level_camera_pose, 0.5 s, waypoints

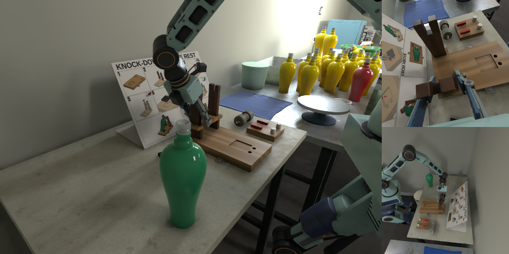R 35 329 725, 35 84 41, 77 0 -64, 57. Base. Camera 420, 1 45 89, 100 -2 0
R509582431535584541577500436057 B500500500

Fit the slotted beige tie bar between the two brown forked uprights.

R509583431534584541577500436072
